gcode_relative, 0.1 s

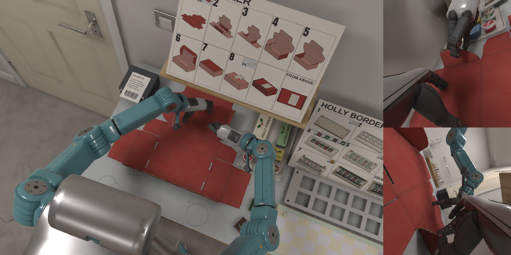R 586 -62 907, 45 45 -77, -14 89 44, 27, tips 16 18 106, 16 76 107, 6 44 75. L 608 42 876, 2 -1 -100, -75 66 -2, 90, tips 15 6 125, 21 -99 126, 4 -100 125. Base. Camera 23 -215 2281, 35 17 -92, 44 -90 0

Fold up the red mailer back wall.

T1 G91 G1 X-1.0 Y2.8 Z-0.3 A-1.0 B0.0 C2.1 S27.0
T2 G91 G1 X0.0 Y0.0 Z0.0 A0.0 B0.0 C0.0 S88.2
